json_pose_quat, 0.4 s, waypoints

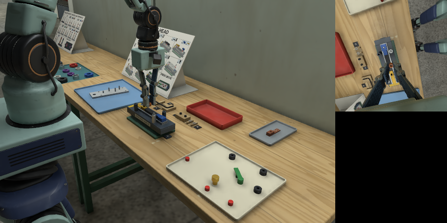R 403 65 114, 0 -1 -100, -100 -1 0, 14. Base. Camera -107 -693 522, 55 71 -45, 79 -61 1
{"arm": {"position": [0.403, 0.065, 0.114], "rotation": [0.005, 0.711, -0.704, 0.002], "gripper": 0.014}, "base": [0.000, 0.000, 0.000]}

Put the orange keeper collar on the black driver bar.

{"arm": {"position": [0.414, 0.113, 0.106], "rotation": [0.002, 0.710, -0.704, 0.000], "gripper": 0.012}}
